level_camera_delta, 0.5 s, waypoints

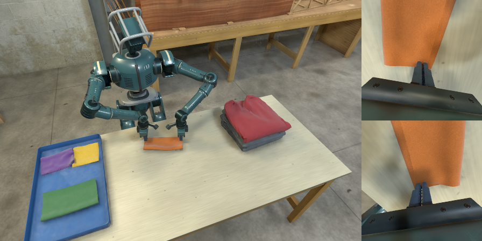R -236 1119 966, 0 100 0, 3 0 -100, 4. L 3 1121 970, 0 100 0, -4 0 100, 4. Base. Camera 1938, 0 70 71, 100 0 0

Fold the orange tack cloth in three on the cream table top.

R500505500500500500503 L499504499500500500503 B500500500
